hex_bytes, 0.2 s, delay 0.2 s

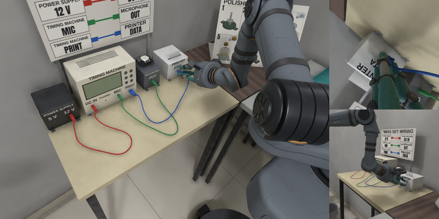R 123 581 749, -48 50 72, 26 86 -43, 20. Camera 633, 5 75 66, 100 -7 0

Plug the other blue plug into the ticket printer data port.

8017E6815800800800FF5
